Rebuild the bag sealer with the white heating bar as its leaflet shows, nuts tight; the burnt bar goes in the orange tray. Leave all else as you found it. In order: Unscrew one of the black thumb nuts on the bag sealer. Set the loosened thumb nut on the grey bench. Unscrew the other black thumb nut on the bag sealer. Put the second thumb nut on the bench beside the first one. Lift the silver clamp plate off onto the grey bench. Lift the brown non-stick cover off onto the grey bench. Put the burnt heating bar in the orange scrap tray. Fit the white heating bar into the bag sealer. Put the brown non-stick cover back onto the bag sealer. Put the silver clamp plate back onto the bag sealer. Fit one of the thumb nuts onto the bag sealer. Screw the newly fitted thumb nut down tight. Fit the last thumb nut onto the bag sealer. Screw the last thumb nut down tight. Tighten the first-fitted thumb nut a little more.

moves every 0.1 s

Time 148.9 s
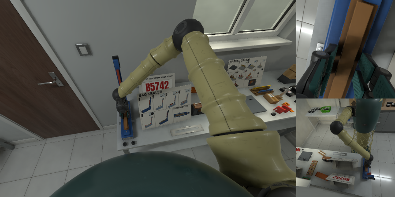C550 R452689370500600500598500519035e536544367 E492549

hold
hold
hold
R499500499
R498500499500500500479
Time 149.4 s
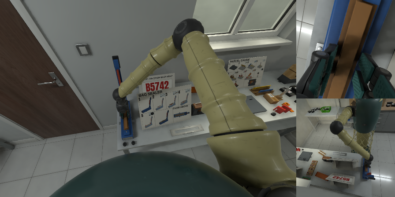C550 R453689370500600500598500519035e536544367 E492549

hold
hold
hold
R500499500
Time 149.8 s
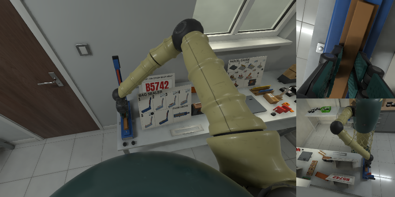C550 R452689370500600500598500519020e535544367 E492549

R499495499500500500492e504500500
R499491499
R499488500
R499487501
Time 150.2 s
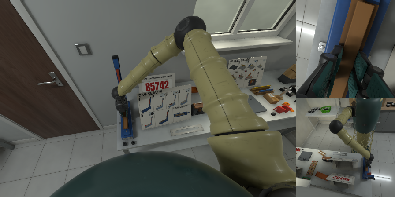C550 R452685370500600500598500518020e537542366 E492549

R499491500
hold
hold
hold
R504492500500495500500
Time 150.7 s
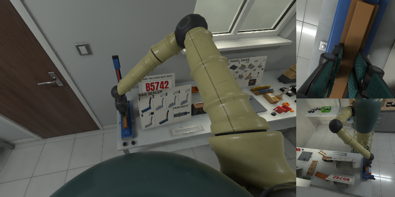C550 R452683370500600500598500519020e537541366 E492549

R508484499500490500500
R516481493500483500500e522488499
R523484487500477500500e527489499
R530489481499473500500e529488498
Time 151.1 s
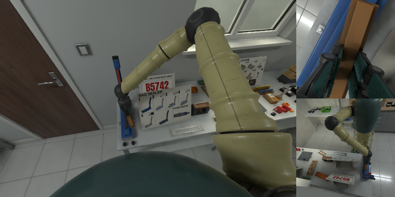C550 R460676366499600501589500547020e546536365 E492549

R534494477499472500500e529490497
R536499475500472500500e527492497
R536503474500472499500e525494497
R536506474499473499500e523497497
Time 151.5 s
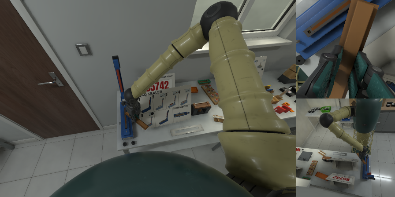C549 R474676357499600501565500576020e557532364 E492549

R537509475499473499500e522498498
R537512476500473500500e519500499
R536517476500473500500e515503500
R533523477500473500500e510509501
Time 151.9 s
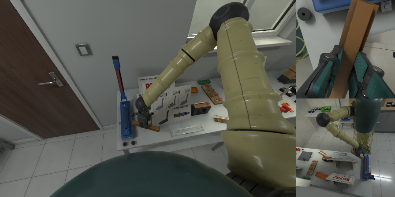C549 R491683345499600500524500597020e566532364 E492549

R531528479500474499500e505514503
R527532480500475499500e500519506
R522534482500477500500e497524508
R514534487500483500500e494527508
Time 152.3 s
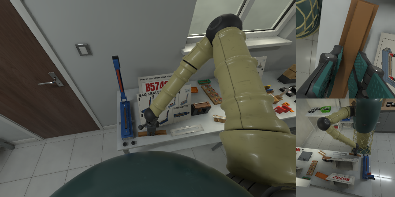C550 R503697337499600500488500599020e567541366 E492549

R507532492500490500500e494529507
R503525496500495500500e495524505
R500516499e498516504
R500507500e499509501
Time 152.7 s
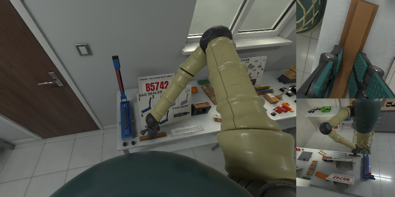C550 R504707335499600500481500598020e565550368 E492549

R500502500500500500515e500503500
Re501502500
R500501500500501500500
hold
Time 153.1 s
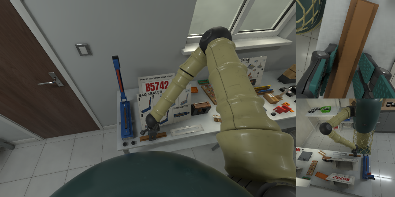C550 R504707335499600500482500598035e565551368 E492549

hold
hold
hold
R499490500
R498480500500501500500
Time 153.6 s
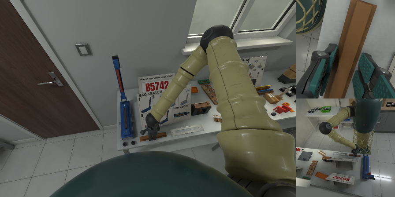C550 R503704335499600500482500598035e566550368 E492549

R494474503500505500500
R488472507500511500500
R479472510500518500500
R472473513500524500503
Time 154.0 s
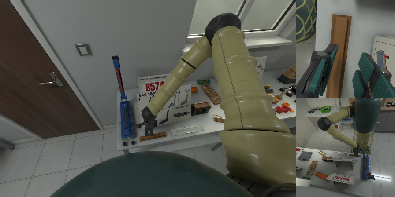C550 R498694338499600500498500600035e566540366 E492549

R467475515500528499500e494491498
R466479516499528499500
R466484517499528500495
R465487519500529501493e487501502
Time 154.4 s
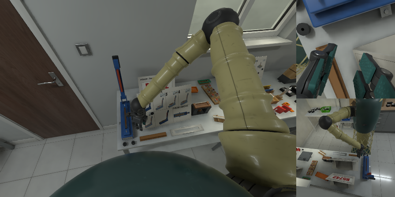C550 R482683346500600500545500589034e562536365 E492549

R466490521500530500500e486504503
R467493522500530500500e484505502
R467494522501529500500e482505502
R467494522501529500500e481505502
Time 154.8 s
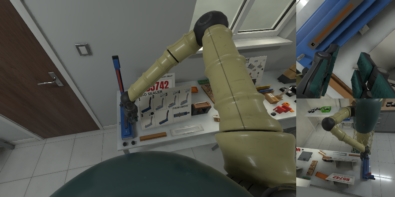C550 R467680356500600500579500561031e554539366 E492549

R468497523500529501500e480506502
R470502523500528501503e479509502
R474505520501524500500e481510502
R480508515501518500500e484510502
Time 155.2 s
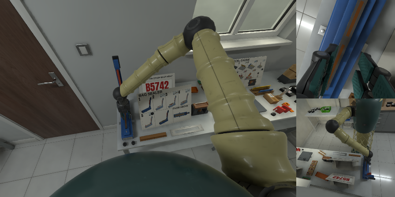C550 R455681365500600500597500526034e546542367 E492549

R489513509500511501496
R496518504500505501500
R499518501
R499513501501500500500
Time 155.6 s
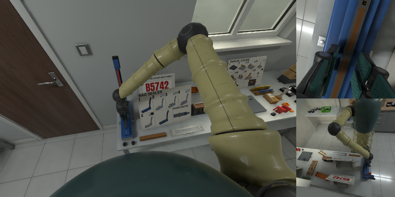C550 R453688367500600500598500518030e541548368 E492549

R500507500
R500502499
hold
R500500500
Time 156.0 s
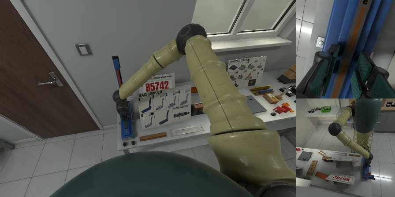C550 R453690367500600500598500518030e540549368 E492549

hold
R498500500
R498500501500500500478
hold
hold
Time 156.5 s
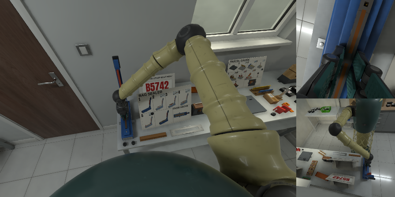C550 R453690367500600500598500518013e540549368 E492549

hold
hold
R499496500500500500494e504500500
R499491500
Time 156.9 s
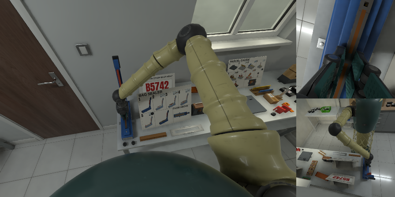C550 R453688367500600500598500518013e540548368 E492549

R499488500
R499488499
R500493499
R500497501
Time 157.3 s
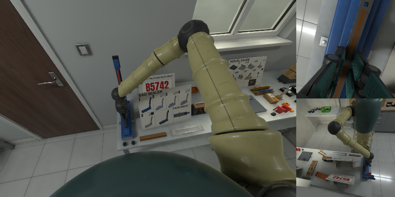C549 R453685367500600500598500518013e541545368 E492549

hold
hold
R501494502500503500500
R502487505500507500500
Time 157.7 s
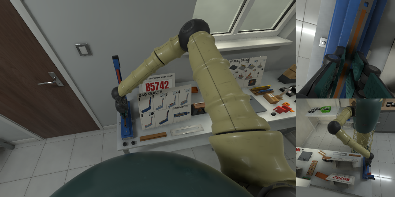C550 R453683368500600500599500515013e542545367 E492549

R503480511500511500500e511489498
R505477515500512500500e514489498
R506476521500511500500e515488498
R507477525500508500500e515490498
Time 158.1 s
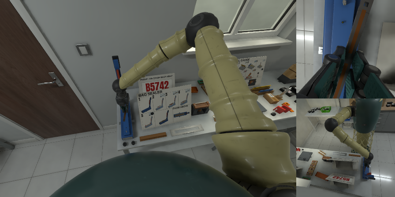C550 R455673376500600500600500499013e547540367 E492549

R508481529500504500500e516495499
R510485532e516499500
R512487537500496500500e516503500
R513489540500492500500e516506501
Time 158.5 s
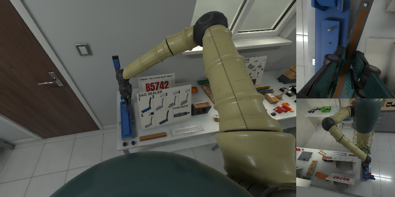C550 R459667388500600500600500499013e554539366 E492549

R516492541500488500500e517510502
R519494540500484500500e518511502
R523495535501481500500e521510501
R526492531501479500500e523507500
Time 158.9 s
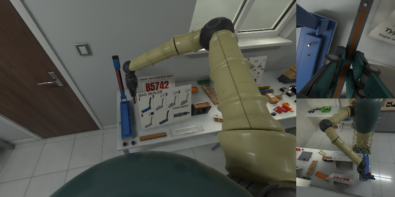C550 R469664407500600500597501526013e563543367 E492549

R531492525501478500500e527505498
R535491522500477500500e531504496
R541491518500476500500e536502494
R546490515500475500500e539500492
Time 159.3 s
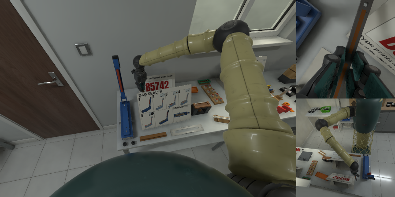C550 R483660416499600500584501554013e576545365 E492549

R548491511500476500500e541500490
R549491508500476499500e541500489
R549493507500477499500e540501487
R549495506500479500500e540502486
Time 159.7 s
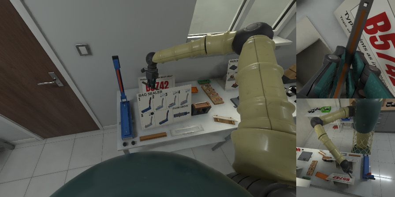C550 R507656420499600500556501583013e594545361 E492549

R551498507500480500500e539504485
R553499509500481499500e537504485
R554504510500483499500e535508485
R553506512500485500500e532509485
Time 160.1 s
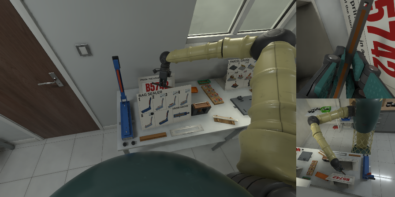C550 R530658424500600500532501595013e611548354 E492549

R555509514500486500500e530511485
R556509516500487499500e528511485
R557512516501488499500e525512487
R556514517501489500500e522513488
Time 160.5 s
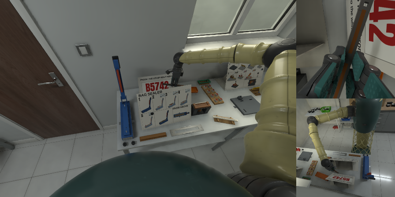C550 R555663431500600500513500599013e623554348 E492549

R555514519500490500500e518515490
R553515520500491499500e513516493
R552516524501491499500e509516496
R550516526501491500500e504517499
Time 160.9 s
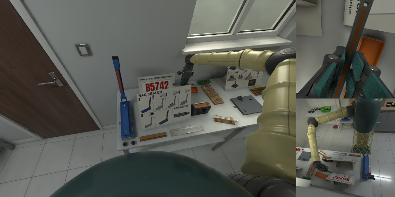C550 R578670441499600499498501600013e629561344 E492549

R549518528501492500500e499519503
R547520530501493499500e494521506
R542519532501495499500e488524511
R537521532501496499500
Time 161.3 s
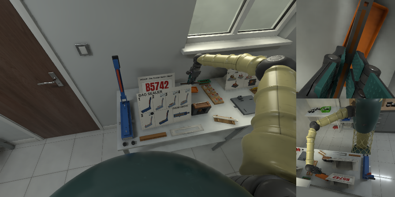C550 R598678454499600499489501599013e627570347 E492549

R529518530
R521514526501499499500
R512510520
R506507514
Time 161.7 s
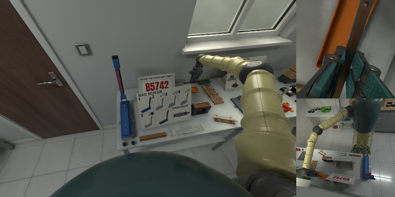C550 R607684464499600499487501599013e617580353 E492549

R502503507
hold
hold
R499499499
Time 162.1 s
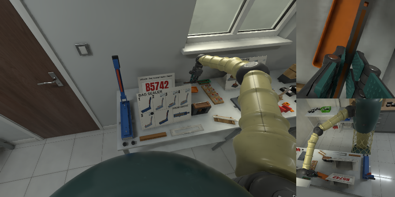C550 R608685465500600500487500599013e615581354 E492549

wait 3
R499498499
hold
hold
R499499500
hold
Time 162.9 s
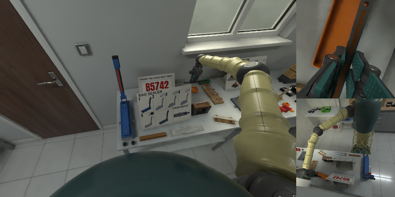C550 R608685465500600499487501599013e615581354 E492549

R496502498
R489507494500502500500
R482512489500504500500
R476518487501505500500
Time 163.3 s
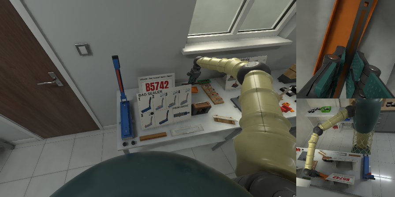C550 R602689462500600500491500600013e616581354 E492549

R476521487500505500500e501506499
R480523490500505500500
R487523493
R494523496
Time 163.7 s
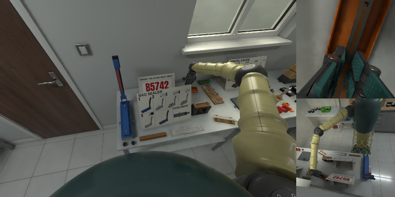C550 R595700458500600500496500600013e615584354 E492549

R499519499
R500517500
R499511500500500500500
R499504500
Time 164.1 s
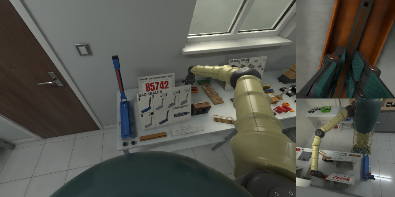C550 R595706458500600500496500600013e612589355 E492549

R499500499500500500514
R499500499500500500511
hold
hold
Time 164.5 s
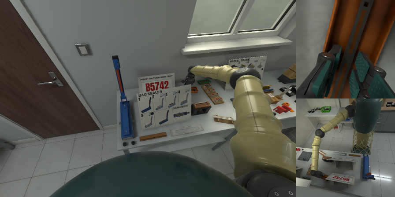C550 R595706458500600500496500600024e612589355 E492549

hold
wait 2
R500491500
R500483499
R502477498e511487495
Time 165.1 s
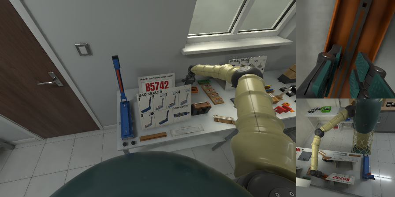C550 R595704458500600500496500600024e614586354 E492549

R504475496e514486493
R509474491500501500500e520481489
R516473485500502500500
R525472477500502500500
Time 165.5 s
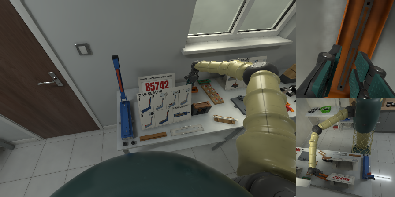C550 R600691454500600500498500600024e623578350 E492549

R533471472500503500506
R541477466499503500500e542483467
R545484464499503501504
R546492462499503501500
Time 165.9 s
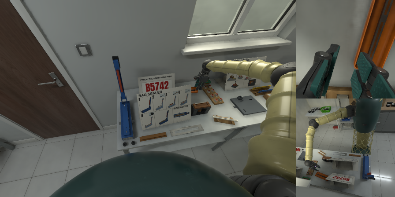C550 R616683441500600501502499600029e640571336 E492549

R544497461499503500500
R543498458499504500503e536499459
R541500455499504500506
R537503451500503500500
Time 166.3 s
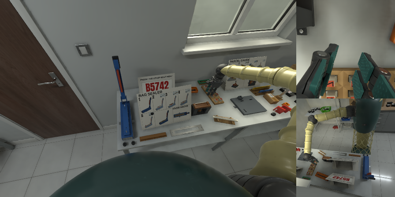C550 R635682423500600500508500600035e656569318 E492549

R532504449500503500500
R527504446499504500500e530505448
R523503445499504500503e528510446
R519503445499504500500
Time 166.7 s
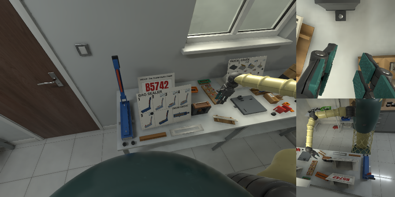C550 R647683400500600500513500599038e669570294 E492549

R516503446499504500500
R511504451499503500500
R507504459500503500500
R504507469
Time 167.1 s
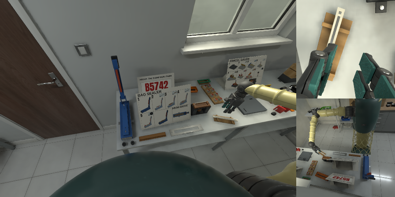C550 R652685379499600501518499598038e675576272 E492549

R500511477499501500500
R498513488499501499500
R497514495
R497508499
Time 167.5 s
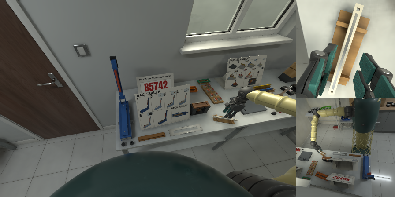C550 R650692372500600500519500598038e673578267 E492549

hold
hold
hold
R497499499
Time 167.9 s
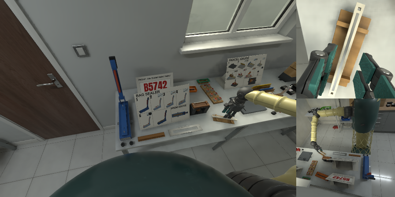C550 R649692372500600500519500598038e672578267 E492549

hold
R496500499
hold
hold
